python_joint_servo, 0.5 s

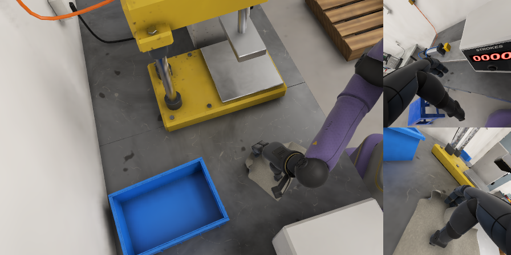R joints -1 10 7 85 -28 -100 112, 287 -461 16, -3 -6 -100, -52 -85 7, 71, tips 18 -9 104, 26 78 107, 7 78 107. L joints 32 1 -65 110 -1 -109 65, 353 -41 226, -8 0 -100, -100 0 8, 83, tips 17 11 104, 26 -92 107, 7 -92 107. Torso joints 499. Camera 618 -421 868, -35 -30 -89, -48 87 -11
right.servo_j([-0.010, 0.175, 0.127, 1.477, -0.481, -1.745, 1.955])
right.gripper.move(0.071)
right.move_thumb(0.018, -0.009, 0.104)
right.move_index(0.026, 0.078, 0.107)
right.move_middle(0.007, 0.078, 0.107)
left.servo_j([0.564, 0.012, -1.135, 1.921, -0.025, -1.895, 1.129])
left.gripper.move(0.083)
left.move_thumb(0.017, 0.011, 0.104)
left.move_index(0.026, -0.092, 0.107)
left.move_middle(0.007, -0.092, 0.107)
torso.move(0.499)

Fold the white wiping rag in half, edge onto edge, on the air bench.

right.servo_j([-0.014, 0.176, 0.169, 1.465, -0.469, -1.751, 1.976])
right.gripper.move(0.083)
right.move_thumb(0.018, -0.022, 0.099)
right.move_index(0.026, 0.095, 0.105)
right.move_middle(0.007, 0.095, 0.105)
left.servo_j([0.563, 0.012, -1.136, 1.922, -0.026, -1.895, 1.129])
